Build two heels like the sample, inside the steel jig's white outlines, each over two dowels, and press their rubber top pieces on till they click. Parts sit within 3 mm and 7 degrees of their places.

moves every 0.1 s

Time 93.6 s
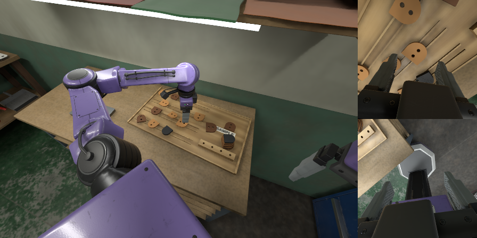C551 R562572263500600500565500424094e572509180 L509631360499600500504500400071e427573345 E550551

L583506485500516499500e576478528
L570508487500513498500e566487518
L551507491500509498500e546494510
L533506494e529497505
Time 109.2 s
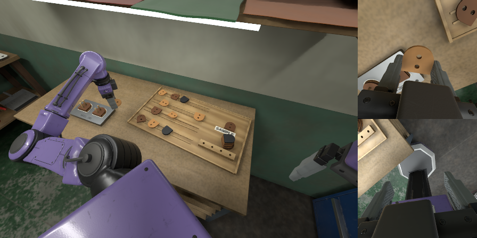C551 R562572263500600500565500424094e572509180 L415630378501600500546500411053e396596300 E550551

L419501514500460502500e500496504
L425500512500463502500
L432499511501467502500
L439498510501472501500
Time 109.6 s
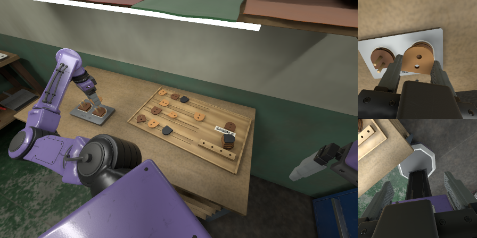C551 R562572263500600500565500424094e572509180 L390630383500600500578500438053e396595302 E550551

L446499509501477501500
L453502507500480501500e505496516
L462505506500485501500
L471508504500488501500
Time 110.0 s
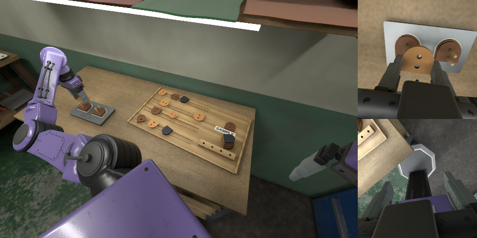C551 R562572263500600500565500424094e572509180 L374630385500600500591500458053e397593307 E550551

L481509503
L489509501
L496507500501498501500
hold
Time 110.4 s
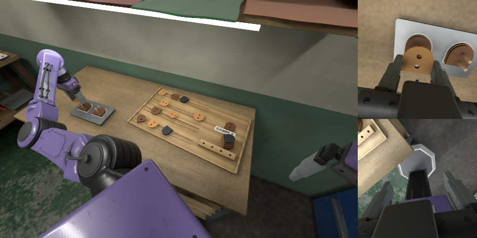C551 R562572263500600500565500424094e572509180 L370633386499600500593501463053e398593309 E550551

hold
L500500500500500500500
hold
hold
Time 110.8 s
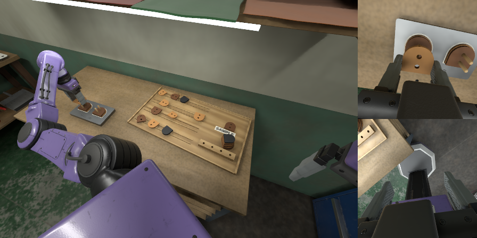C551 R562572263500600500565500424094e572509180 L370634386499600500593501464053e398593308 E550551

hold
L500501500
L500503499499500499500
L500504499
L500505499
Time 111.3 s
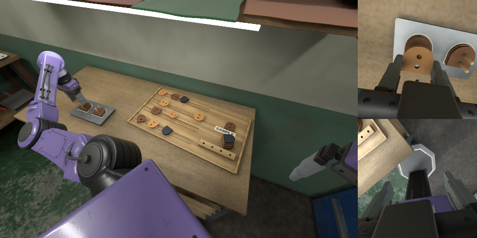C551 R562572263500600500565500424094e572509180 L369635386500600500593500464053e398593309 E550551

L501504500
L501504500
L500504500
L500504500
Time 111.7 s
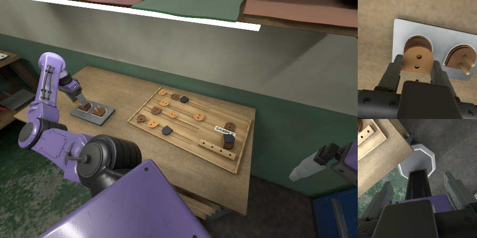C551 R562572263500600500565500424094e572509180 L370636386500600499593500464053e398594309 E550551

hold
hold
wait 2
L500505499
L500510500
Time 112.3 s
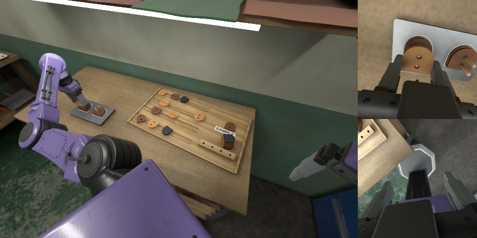C551 R562572263500600500565500424094e572509180 L370637386500600499593500464053e398594309 E550551

L500516500
L500518500500501500500e503510500
L501516499
L501511499500501500514
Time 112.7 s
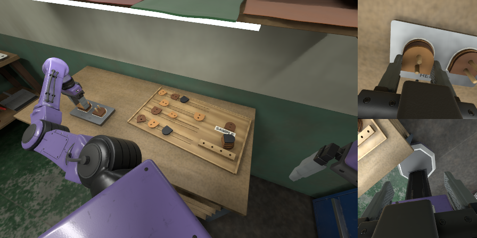C551 R562572263500600500565500424094e572509180 L370642386500600499593500463053e399596308 E550551

L501506499500500500512
hold
hold
hold
L500500500
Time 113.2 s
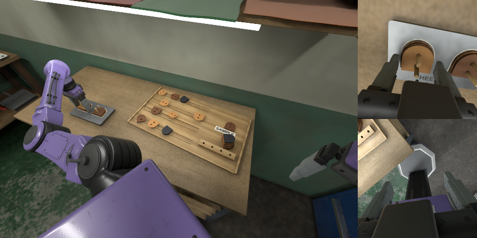C551 R562572263500600500565500424094e572509180 L370644386500600499593500463065e399597308 E550551

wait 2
L500491500
L501481500
L504470500
L509466499500502501503
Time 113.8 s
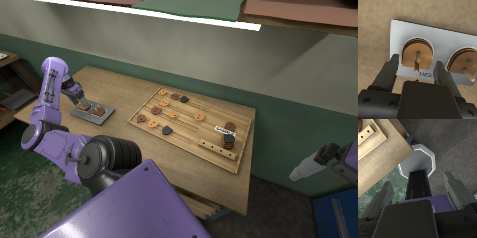C551 R562572263500600500565500424094e572509180 L370639386500600500593500463065e398595308 E550551

L528470498500507501500
L548479496500512500500e495500486
L570489494500519500500e495504483
L584496493500524499500e497506486
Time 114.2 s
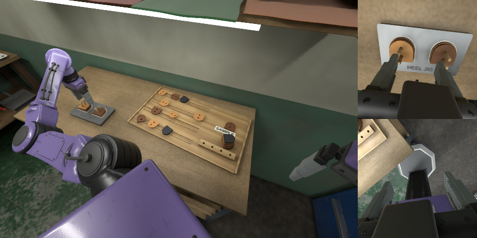C551 R562572263500600500565500424094e572509180 L382631385499600500589501454068e397594304 E550551

L592499492499531499500e498504491
L594500491499535499500e500503498
L594500491499541499500e502502505
L594501492499546499500e505502513
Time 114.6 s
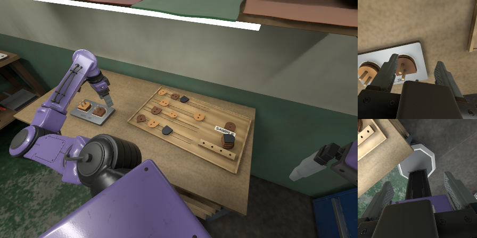C551 R562572263500600500565500424094e572509180 L411631383498600501566501425068e396595302 E550551

L594501492499551499500e509502522
L594501492499555499500e512502528
L594501491499559499500e515499534
L593501491499563499500e518498538
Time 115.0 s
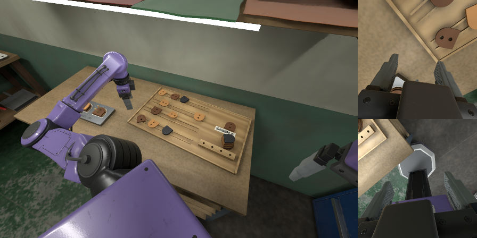C551 R562572263500600500565500424094e572509180 L441631380499600500514500401068e399595310 E550551

L592500491500565499500
L591499492500566499500
L590498493500567499500
L589498494500567499500
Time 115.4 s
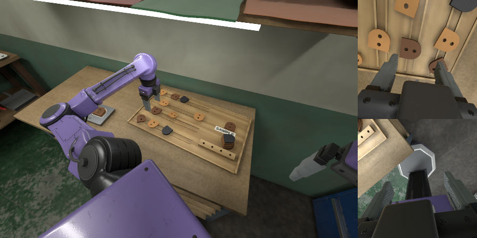C551 R562572263500600500565500424094e572509180 L470631378499600500445500416068e407591325 E550551

L587499493500567499500
L585500493500567499500
L586502492500567499500
L588503493500565498500
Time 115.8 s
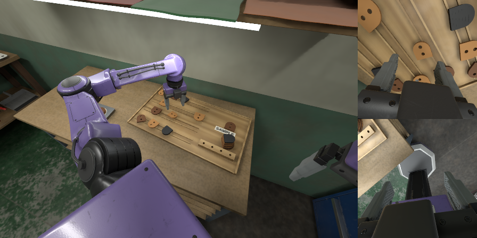C551 R562572263500600500565500424094e572509180 L497631376499600500403499476068e422576341 E550551

L583506494500558498500
L574508494500549498500
L555508496500535498500
L537506497500522498500
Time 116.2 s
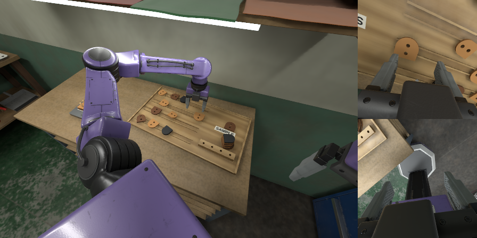C551 R562572263500600500565500424094e572509180 L521633374499600499406499533068e443561350 E550551

L519503499501511498500
hold
L503500500
L501500500
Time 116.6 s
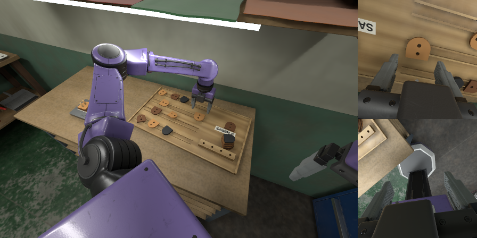C551 R562572263500600500565500424094e572509180 L526634373500600500409500542068e448560351 E550551

L501500500500500500500
hold
hold
L499507501
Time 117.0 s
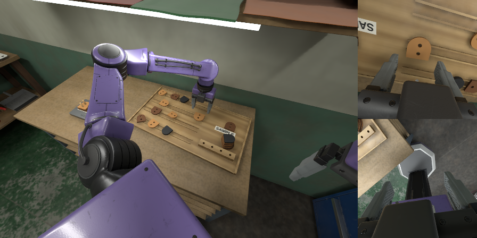C551 R562572263500600500565500424094e572509180 L526634373500600500409500542068e448560351 E550551

L499515501
L499526500
L500533500
L500531500
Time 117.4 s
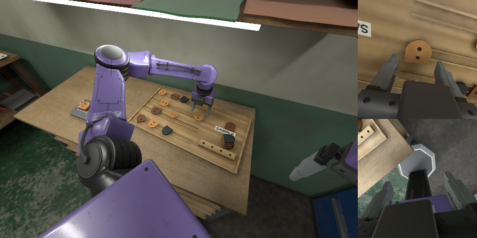C551 R562572263500600500565500424094e572509180 L526641374500600500409500542068e449561351 E550551

L500524500
L500513500
L500506500
hold
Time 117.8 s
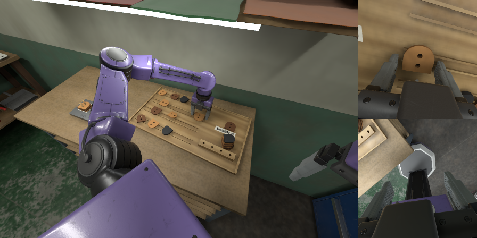C551 R562572263500600500565500424094e572509180 L526647374500600500409500542068e451562352 E550551

L500500500500500500460
L500500500500500500460
L500500500500500500460
L500500500500500500490
L500500500500500500490
L500500500500500500490
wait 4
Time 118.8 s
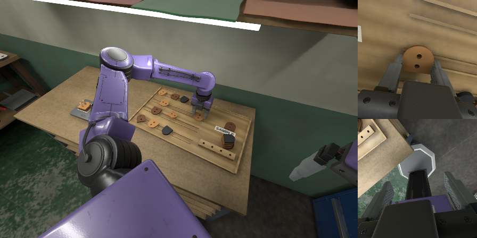C551 R562572263500600500565500424094e572509180 L526647374500600500409500542053e451563352 E550551

L500491500e497502500
L501481499
L501464499
L498454499
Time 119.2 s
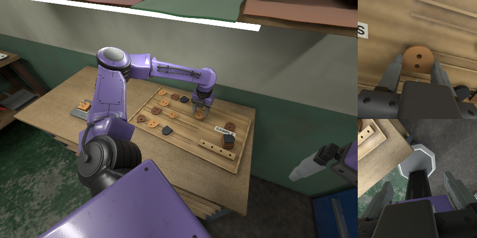C551 R562572263500600500565500424094e572509180 L526641374500600500409500542053e449562351 E550551

L486455500500497500500
L469465501500492500500
L447479503499484500500
L428490504499476501500
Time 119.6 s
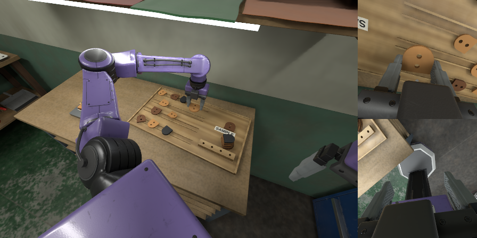C551 R562572263500600500565500424094e572509180 L515630374501600500405501532053e439562349 E550551

L414497504499468501500
L408501502499462501500
L407502501499454501500e441575450
L408502501499448502500
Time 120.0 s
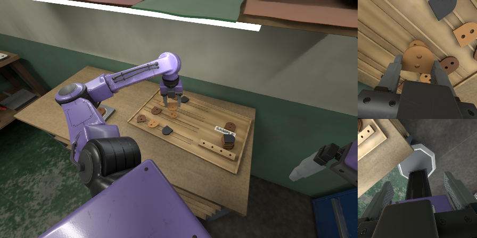C551 R562572263500600500565500424094e573509180 L487629375502600500401502490053e416583336 E550551

L408502502499442503500
L409501502499438503500
L413501502499435502500
L417501501499434502500
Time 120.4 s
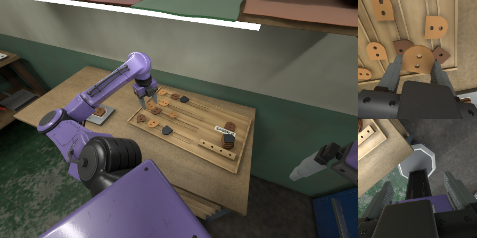C551 R562571263500600500565500424094e572509180 L459629376501600500429501430053e404595319 E550551

L421500501499434502500e479503458
L424499501499434502500
L426500501499434501500
L426501501499434501500
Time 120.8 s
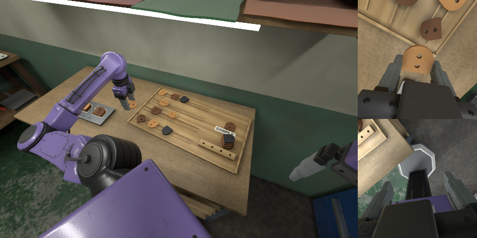C551 R562572263500600500565500424094e572509180 L435629376501600499494499400053e398596306 E550551

L425502501500434501500e488492471
L424501502500436501500e491492476
L428501502500439501500e493492481
L434501502500445501500e494490485
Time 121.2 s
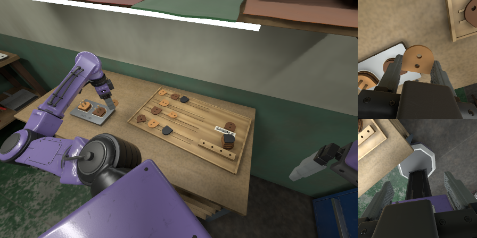C551 R562572263500600500565500424094e572509180 L412630377501600499560499420053e395593298 E550551

L443502501500452500500e496493490
L451503500500460500500
L460506499500469500500
L469508499500477501500
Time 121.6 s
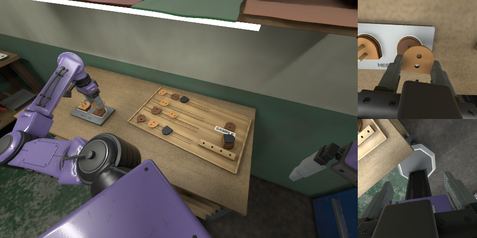C551 R562572263500600500565500424094e572509180 L396631377502600500589498454053e393591295 E550551

L480510500500485501500
L490510500
hold
hold
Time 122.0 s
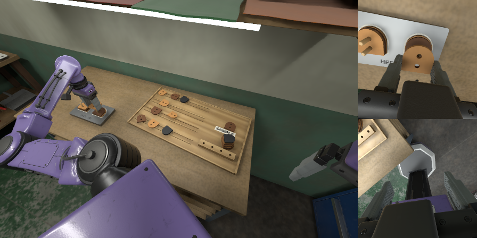C551 R562572263500600500565500424094e572509180 L392634377501600500593499463053e393591294 E550551

hold
hold
L500501499
L501502499
L501503498500500501500
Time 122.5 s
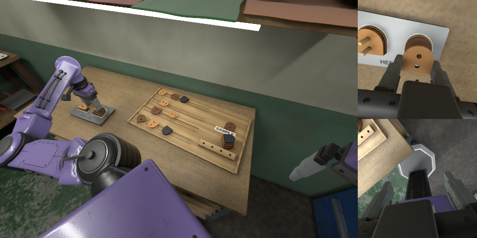C551 R562572263500600500565500424094e572509180 L393635377501600500593499463053e393592294 E550551

L501503499
L500504499
L500504499
L500504499
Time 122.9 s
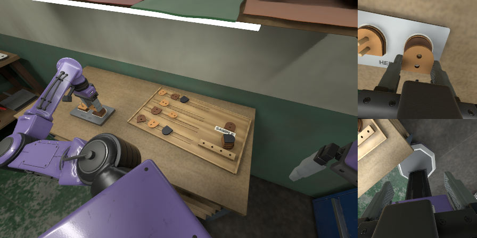C551 R562572263500600500565500424094e572509180 L393636376500600500593500463053e393592294 E550551

L500504500
hold
hold
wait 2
L500505500
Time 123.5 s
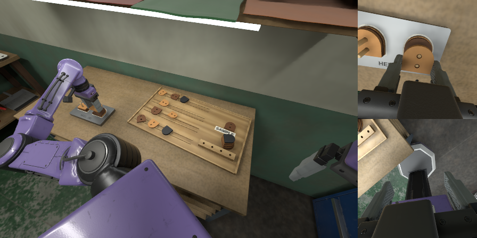C551 R562572263500600500565500424094e572509180 L393637376500600500593500463053e393592294 E550551

L500510500e502508500
L500516500e503512500
L500518501
L500516501
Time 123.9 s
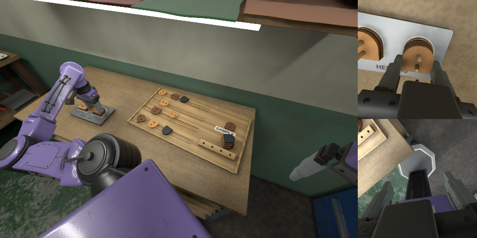C551 R562572263500600500565500424094e572509180 L393641376500600499593500463053e394595294 E550551

L500512500500500500514
L500506500500500500512
hold
hold
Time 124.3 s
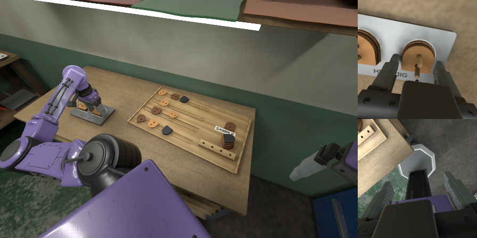C551 R562571263500600500565500424094e572509180 L393644377500600499593500463065e395596294 E550551

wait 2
L501492499
L501484499
L502472499
L506465500500503500506e497486503
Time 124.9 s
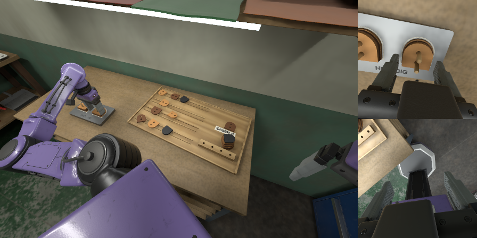C551 R562571263500600500565500424094e572509180 L393640376500600500593500463065e394594293 E550551

L521468502500511500500
L539477505500522500500
L556487506500537500500
L565493506500550500500e505504517
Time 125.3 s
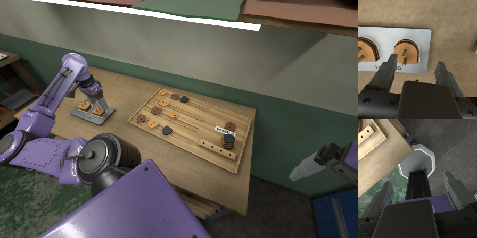C551 R562572263500600500565500424094e572509180 L403631378500600500584500445071e394591296 E550551

L565496505500558500500e507509519
L561498505500561500500e509512521
L554500504500562500500e510512522
L550501504500562499500e511512522
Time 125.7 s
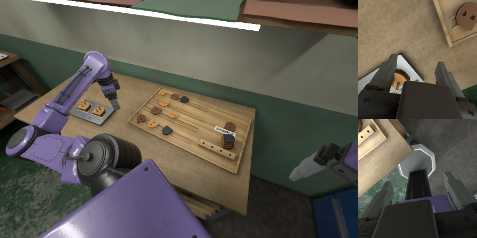C551 R562572263500600500565500424094e572509180 L422631379499600500533500405071e396594302 E550551

L545501504500562499500e511512521
L542500505500562499500e512512521
L540499505500562500500e513511521
L540499505500562500500e514510522
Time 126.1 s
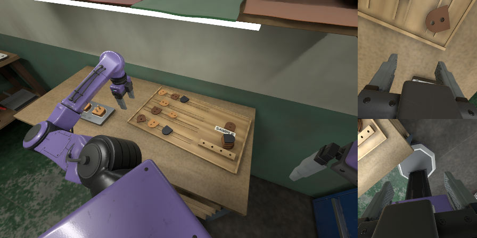C551 R562571263500600500565500424094e572509180 L436631381500600500464500407071e400598309 E550551

L539499504500562500500e514509521
L538499503500562500500e514508520
L538500503500562499500e515508520
L538501503500562499500e516508520
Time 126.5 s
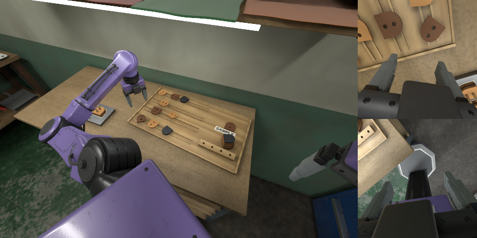C551 R562572263500600500565500424094e572509180 L448631382500600500413500451071e404601316 E550551

L538503503500562499500e517509520
L538504503500562500500e514502519
L536506502500556500500e513499518
L533507502500549499500e511497516
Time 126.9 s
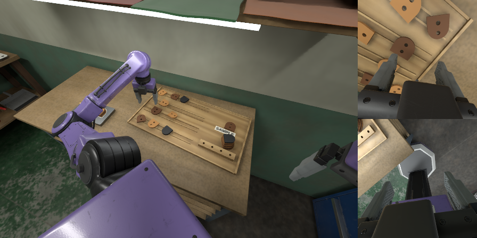C551 R562572263500600500565500424094e572509180 L461632383499600499402500517071e409601323 E550551

L526507502500536499500e508496512
L518505502500525499500e504494509
L510503502501514499500e501493505
Le500497502
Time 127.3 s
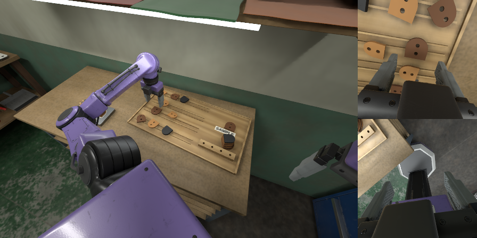C551 R562572263500600500565500424094e572509180 L468634384500600499413500550071e411599326 E550551

hold
hold
hold
L500507499500499500494
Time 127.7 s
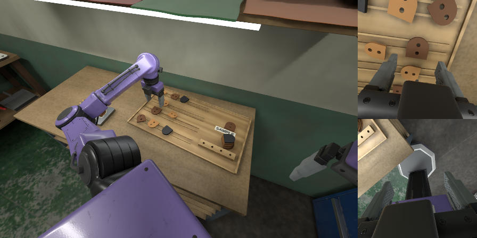C551 R562571263500600500565500424094e572509180 L468634384500600500414500552071e411599326 E550551

L500515499
L499526499
L499532499500499500500
L499531499e503517492
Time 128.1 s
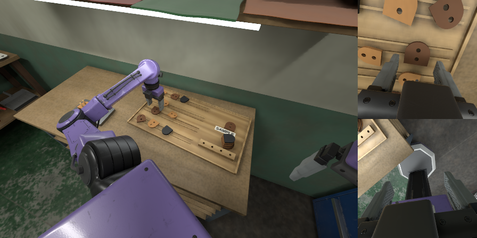C551 R562571263500600500565500424094e572509180 L468642384500600500414500551065e411602325 E550551

L500524499
L501514500
L501507500
hold
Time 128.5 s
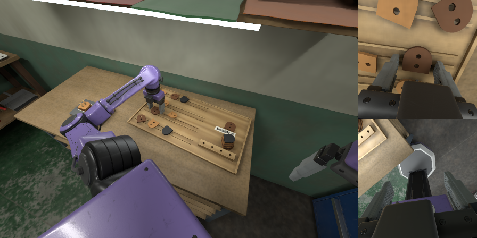C551 R562572263500600500565500424094e572509180 L468647384500600500414500550065e412606323 E550551

L500501500500500500460
L500500500500500500460
L500499500500500500460
L500499499500500500490
L500499499500500500490
L500500499500500500490
L500500500
